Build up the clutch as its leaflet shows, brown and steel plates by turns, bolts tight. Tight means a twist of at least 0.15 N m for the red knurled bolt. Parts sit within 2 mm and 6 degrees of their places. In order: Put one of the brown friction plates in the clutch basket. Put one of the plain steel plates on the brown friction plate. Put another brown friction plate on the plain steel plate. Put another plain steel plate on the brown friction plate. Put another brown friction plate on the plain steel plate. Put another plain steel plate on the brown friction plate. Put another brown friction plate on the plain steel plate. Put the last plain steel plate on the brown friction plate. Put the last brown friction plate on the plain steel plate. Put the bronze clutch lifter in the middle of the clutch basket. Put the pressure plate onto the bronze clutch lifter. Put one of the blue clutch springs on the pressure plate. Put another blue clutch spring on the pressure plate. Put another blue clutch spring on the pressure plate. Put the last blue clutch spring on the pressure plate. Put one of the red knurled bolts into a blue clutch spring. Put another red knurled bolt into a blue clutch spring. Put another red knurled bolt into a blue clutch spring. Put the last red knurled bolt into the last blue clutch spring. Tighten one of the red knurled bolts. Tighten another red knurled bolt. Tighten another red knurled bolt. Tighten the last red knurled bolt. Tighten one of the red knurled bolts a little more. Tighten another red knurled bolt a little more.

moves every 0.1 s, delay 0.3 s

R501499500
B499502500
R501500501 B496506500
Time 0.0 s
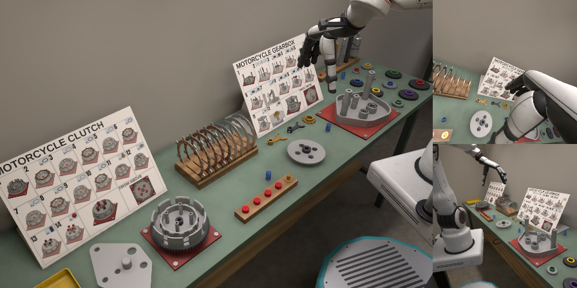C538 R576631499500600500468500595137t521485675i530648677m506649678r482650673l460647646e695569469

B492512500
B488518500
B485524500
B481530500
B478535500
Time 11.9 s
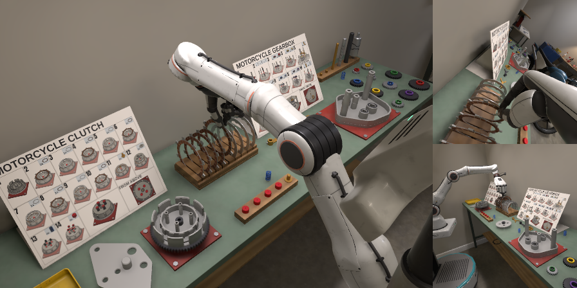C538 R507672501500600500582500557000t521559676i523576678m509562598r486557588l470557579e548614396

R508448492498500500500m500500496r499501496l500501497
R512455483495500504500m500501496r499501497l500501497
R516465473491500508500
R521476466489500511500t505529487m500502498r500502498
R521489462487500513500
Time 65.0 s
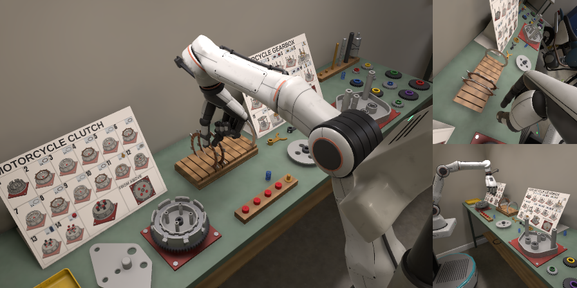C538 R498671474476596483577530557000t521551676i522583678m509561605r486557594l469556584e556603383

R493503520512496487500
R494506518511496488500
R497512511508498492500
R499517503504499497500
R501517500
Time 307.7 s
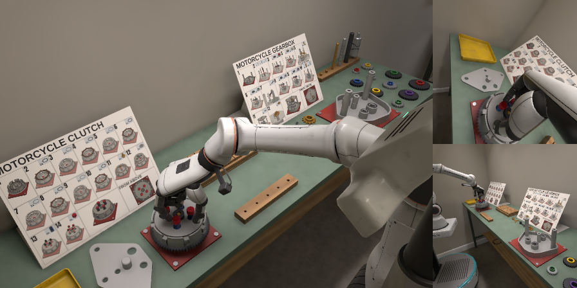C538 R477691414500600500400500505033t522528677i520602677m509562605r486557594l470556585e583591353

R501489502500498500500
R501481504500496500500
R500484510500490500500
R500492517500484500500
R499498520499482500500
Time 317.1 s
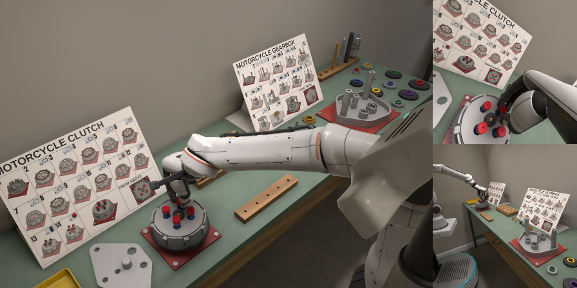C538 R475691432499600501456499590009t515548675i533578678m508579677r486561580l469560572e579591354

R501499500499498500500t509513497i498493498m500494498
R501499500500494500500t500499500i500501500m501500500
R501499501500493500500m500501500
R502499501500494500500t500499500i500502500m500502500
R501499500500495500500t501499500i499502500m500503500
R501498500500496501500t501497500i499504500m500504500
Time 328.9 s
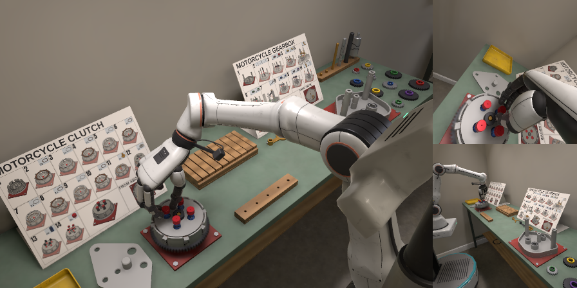C538 R467690424501600500413501451018t521546677i533587678m509583678r486557594l470555585e562597374

R501500500500507501500i500494500
R501500500500514501500t500505499i500497499m500497499
R501500500501517501500t501516496i498494497m500492497r500500497l500501497
R501500499501518501500t503526491i497489494m499488494r500500496l501500496
R500500500501518501500t504532488i497485494m499486493r500500496l501501496
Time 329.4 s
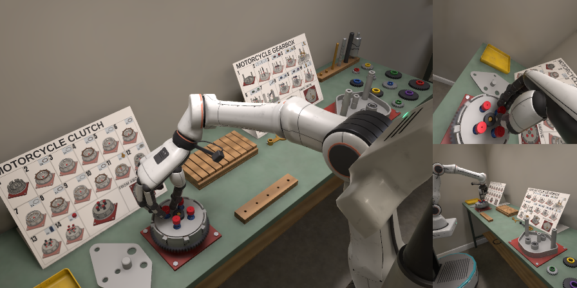C538 R467691424501600499410500457016t521545677i534580679m509583678r486557594l470555585e563596373

R500500501501518500500r500500496l501501496
R500499501501518500500t506531489r499500496
R501499500501518501500r499501496l500501497
R501499500501518501500t508531489r500501496l500501497
R501499501501517500500t509529490i497488496r500501496l500501497
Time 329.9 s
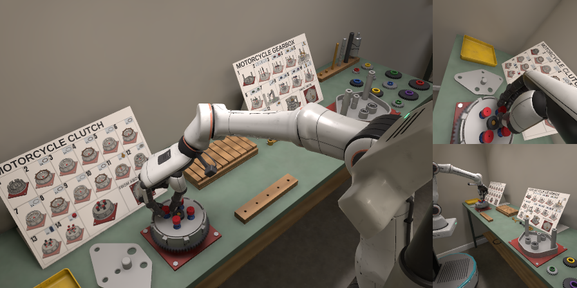C538 R467691424501600499400500494010t518548676i534578677m509581677r486557587l470557578e570593364

R501499501500518500500t509521493i497492497m499489495r500501496l500501497
R501499500500518500500t509523492i497491496m499488495r500501497l500501497
R501499501501518500500t509522493r500501497
R501499501501518500500t510523493i497490496r499502498l500501499
R501499501501518500500t511526491i497488496m499487494
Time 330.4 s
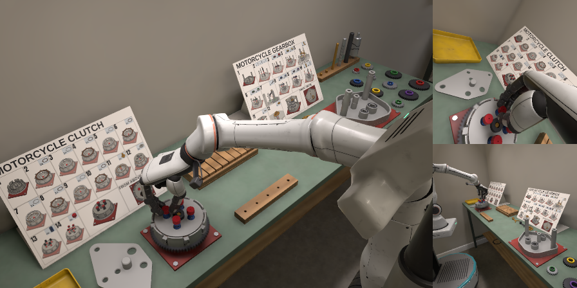C538 R467691424500600499404500527010t517548676i534578678m509581677r486559581l469559573e575592358

R501500501501518500500t512529489i496487495m499486493r499502499
R501500501501518500500t513530489i496486495m499485493
R501500502501519499500i496486494
R501499502500519499500t514530489
R501499502500519499500
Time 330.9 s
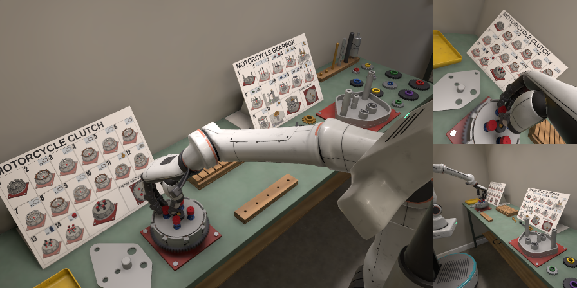C538 R466691424499600499416500554009t516549676i534578678m508580677r485561579l469560572e578591356

R502500502501519499500t516531489
R502500502501518499500
R502500502501514499500
R502500502500510499500t518531488
R501499500500500500500
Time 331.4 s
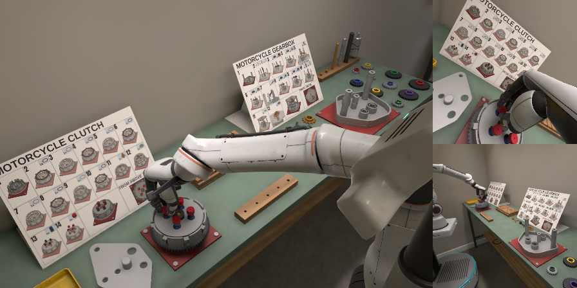C538 R466691424499600499441500581009t515549676i534577677m508580677r485561579l469560572e577591355

hold
Rt520531488
hold
hold
Rt517530490
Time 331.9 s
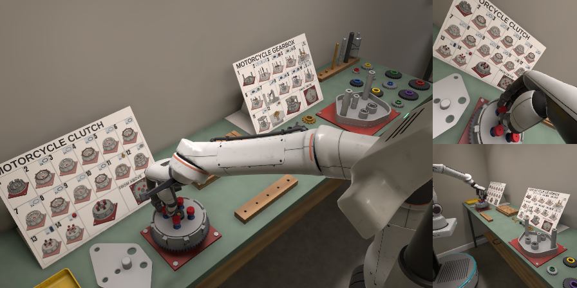C538 R466691424499600500444500583009t515549675i534578677m508580677r485561579l469560572e577591355

R501499501500497500500t510515496i498494498m500493497
R501499501500493500500t501500500i500501500m500499500
R501499500500493500500t500499500m500501500
R502499500500494500500t500499500i500502500m500502500
R502499500499496500500t501499500i500502500m500503500
R501498501499497500500t501498500i500503500m500503500
R501494501t503493500i500510500m500509500r500499502l500500503
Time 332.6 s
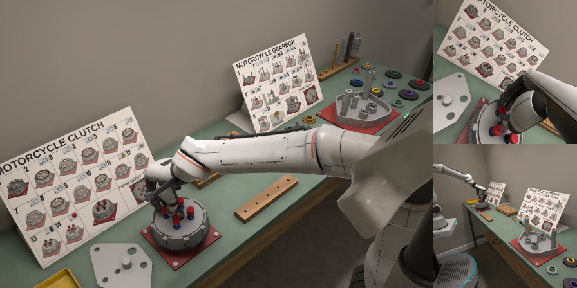C538 R466691424499600500437499577013t514547676i534580678m508582678r485561579l469560572e578591355

R503490501t504495500i500510500m501507500r500497509l501497507
R512489500500501500500t504498500i500506500r500498506l502495506
R523490499500502500500t503501500r501496506l501498506
R533492498500503500500r501498505l500501504
R536495498500503500500t502500501r500498504l500501504
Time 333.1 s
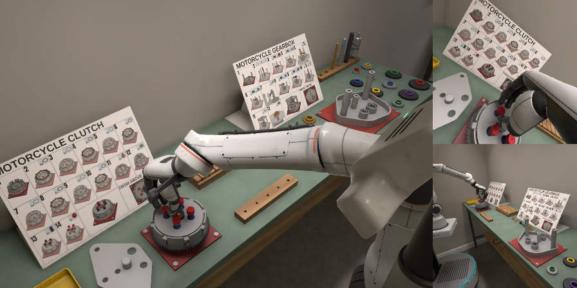C538 R466689424499600499434500575028t518541676i534589678m508590678r485559583l469558576e578591355

R529498498500503499500r500500503
R518500499r500501502
R509501500r500501502l501499501
R504502501500500499500
R501509501
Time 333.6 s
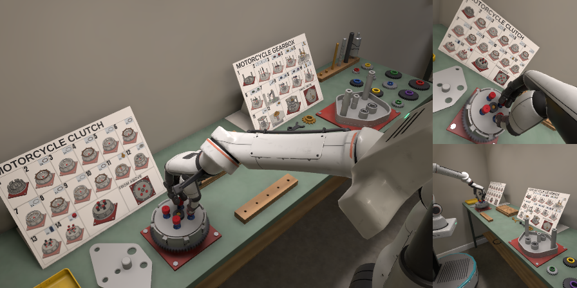C538 R481685423498600500437499578028t521542677i534591678m509591678r486556591l469556583e590591347

R499516500
R500515500
R501507500
R501504499m500503501
Ri500501501
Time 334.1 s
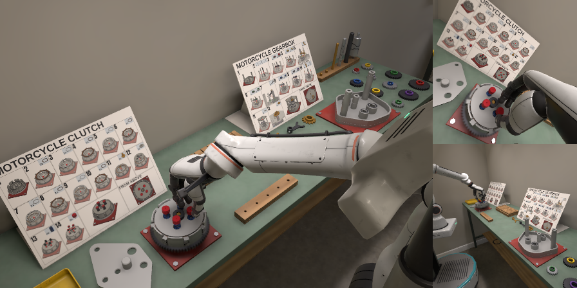C538 R483690424500600500438500578028t522542677i534591678m509591678r486557593l470556584e590591347

hold
Rm501504502
Rt500504500i500497500m501501502
Rt500506500i500494500m501498501
Rt500506500i500494500m500496501
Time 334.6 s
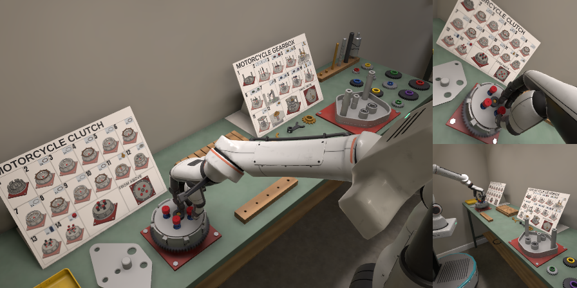C538 R483691424499600501438499578027t522542677i534590678m508589677r486557593l470556584e590591347

Rt500501499i500494499m500495500
Ri500494500m500495500
Ri500495500m500494499
Rt500501500i500495500m500494499
Ri499494500m500494500
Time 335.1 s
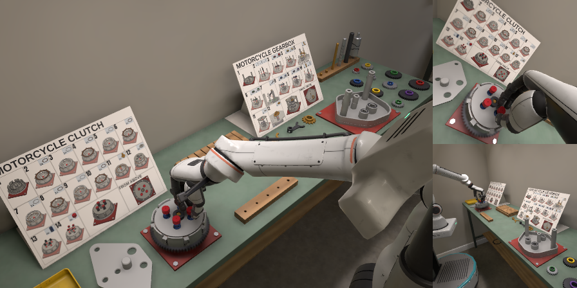C538 R483691424499600501438499578020t522543677i534582678m509586678r486557593l470556584e590591347

R501503499499501499500i499499500m500495500
R501502499499507500500m500495500
R502501499499514500500t500509498i499494498m500498499
R502500500500517500500t502521494i498487496m500492496r500501497l500500497
R501500501500517499500t503530490i496483494m499488493r500500496l501500496
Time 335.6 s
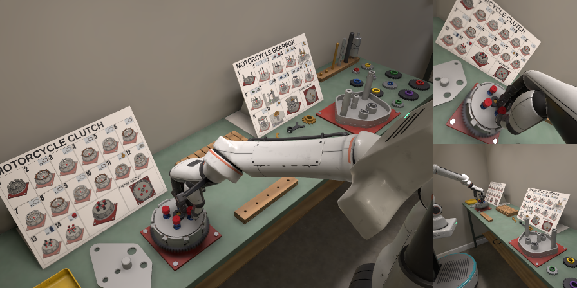C538 R483691424499600500442500581015t521543677i534579679m508579678r486557593l470556584e589591348

R501499501500517499500t503530488i496483493m499488493r500500496l501501496
R501498501501518500500t504531488m499489494r500500496l501501496
R502498501501517500500r500500496
R502498501500517499500t505530489m500488494r500501496l500501497
R502499501500517499500r499501496l500501497
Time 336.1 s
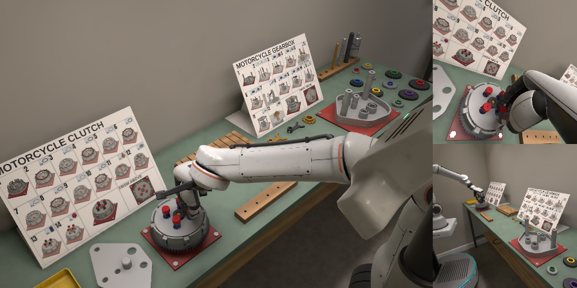C538 R483692424499600500471500596005t520549676i535574678m508575676r486557588l470556579e586591350

R502499501500518500500
R501499501500517500500r500501496l500501497
R501499501499517499500
R501499501499518499500
R501499501500518499500i493482493r499502499l500501499
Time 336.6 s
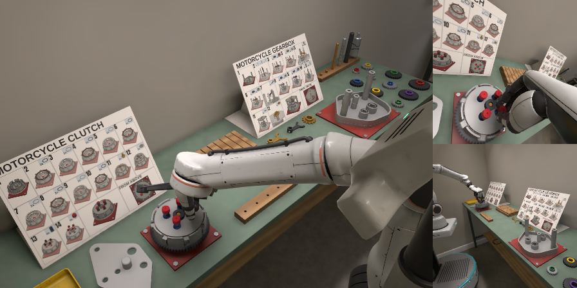C538 R484691424499600501503499600007t520548676i536575678m508576677r486558583l470558575e579591353

R501499501500517500500
R502499501500517500500
R502500501499518499500r500502499
R502500501499518499500
R502500501499517500500
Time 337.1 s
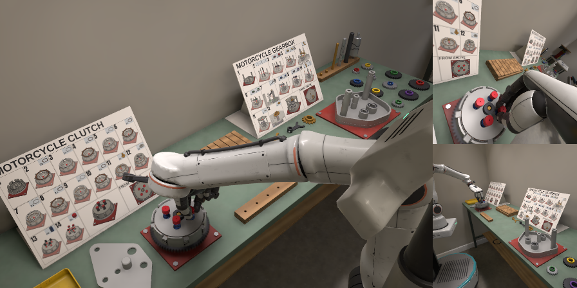C538 R484691424499600501535500594007t520548676i536576679m508577677r486560580l469559573e570592356

R502500501499517500500
R502500501499518499500
R502500500500518499500
R502500500500518500500t507532488i494481492
R502500500499518500500
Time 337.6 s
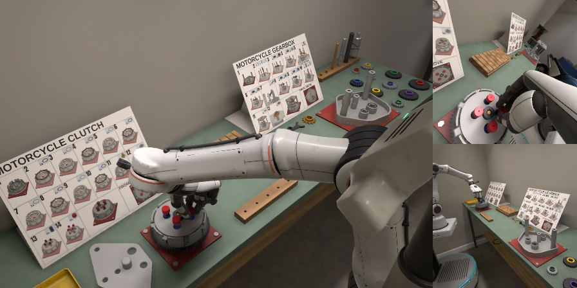C538 R484691424499600501563500577008t519548676i536575679m508577677r486561580l469559572e560595360

R502500500499518500500
R502499500499518500500t510531488m499484491
R502499500499518500500
R502500500499517500500
R502499499499511500500
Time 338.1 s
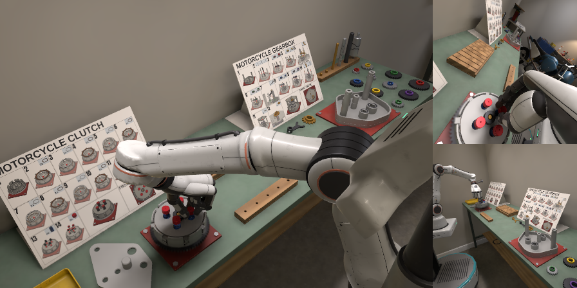C538 R484691424499600501585500553007t517548676i537573678m508578678r486561580l469559572e551598364

Rt513532489m500483492
hold
hold
R502499499499497500500t511523493i495487495m499486494
R503499499499494500500t504508498i498496498m500495498
R503499500500493500500t499500500i500501500m500501500
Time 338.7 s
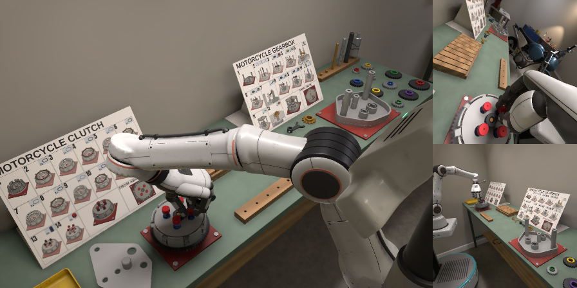C538 R484691424500600501592500539007t516548676i536573678m509579678r486561580l469559572e548600367

R502499500500493501500t499499500
R502498499500495501500t500499499i499502500m500502500
R502497499500497500500t500499499i499502500m500503500
R501495499t501496500i500507500m500506500r500499502l500499502
R501492499500499500500t504492500i499515500m500510500r500500505l500500504
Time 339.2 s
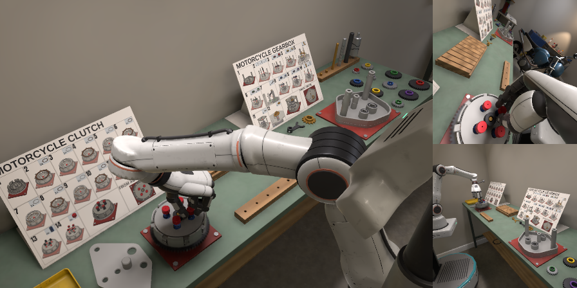C538 R484691424500600501587500549011t516545677i537575679m508580678r486561580l469559572e551599365

R501489499500496500500t505494500i499517499r500499506l501497507
R501488499500492500500t503499500i497508499m501504500r500499504l500499504
R501492500500488500500t502504501i498501500r500496506l501497505
R501496500500484500500r500497505l501498504
R501499500500482500500r500498505l501498504
